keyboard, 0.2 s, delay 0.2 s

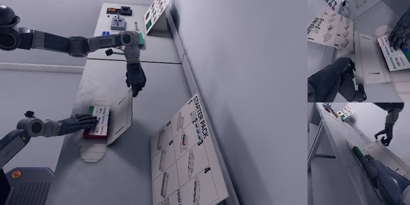R -257 802 759, 21 95 22, 66 -31 69, 30, tips 55 104 74, 27 143 96, 4 154 101, -17 145 97, -40 123 85. L -37 672 930, -7 98 16, -41 -17 90, 26, tips 17 -18 107, 16 -76 108, 6 -44 74, -10 -40 67, -22 -39 60. Base. Camera 1634, 6 61 79, 99 -10 0

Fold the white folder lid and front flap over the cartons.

R> x15 index 0 0 1 middle -1 0 0 L> a21 r11 w3 x1
